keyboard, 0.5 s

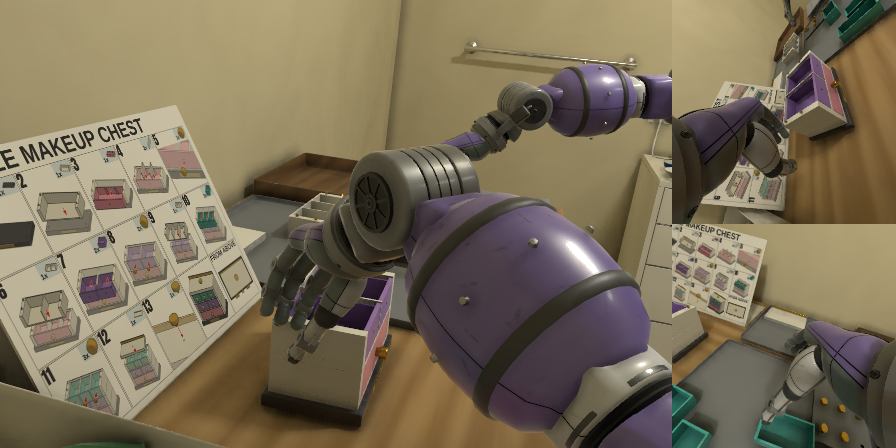R 179 304 1025, -16 93 -34, -95 -6 29, 96, tips 15 -12 123, 21 106 124, 4 106 125, -13 107 122. L -11 297 560, -38 92 6, 15 12 -98, 36, tips 15 -21 124, 21 -73 125, 4 -72 125, -13 -72 121. Base. Camera 426, 3 32 95, 100 -9 0

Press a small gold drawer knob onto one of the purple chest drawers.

R> d41 f27 w90 k8 l1 L> f1 w1 i3 l1
